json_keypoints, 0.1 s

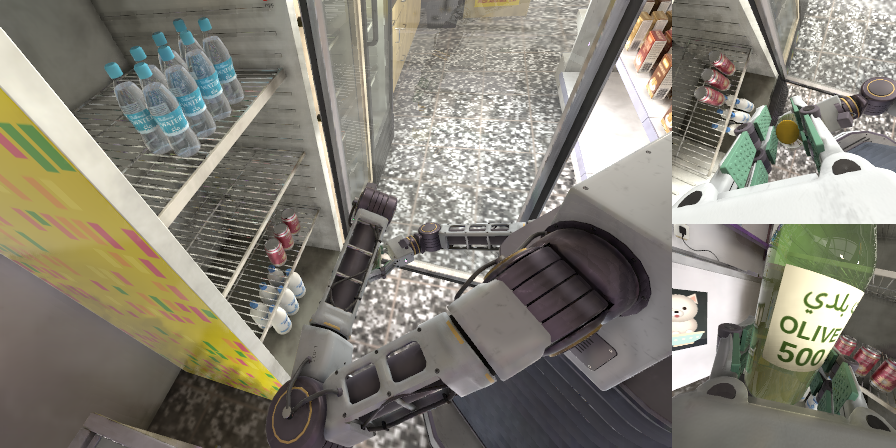R 492 274 837, 13 99 -8, 99 -13 1, 70. L 495 260 1028, 51 -14 -85, -26 -97 0, 29. Camera -35 524 1731, 62 -21 -75, -46 -88 -14
{"right": {"points": [476.8, 155.2, 847.0, 448.1, 279.6, 836.6, 536.9, 267.9, 837.9]}, "left": {"points": [433.2, 277.1, 1129.8, 488.3, 236.3, 1028.3, 501.1, 284.1, 1028.1]}}

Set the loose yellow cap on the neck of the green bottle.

{"right": {"points": [477.4, 155.6, 847.9, 454.5, 279.2, 837.8, 531.5, 269.1, 838.0]}, "left": {"points": [435.0, 276.6, 1125.2, 491.2, 240.4, 1023.6, 501.5, 278.7, 1023.4]}}
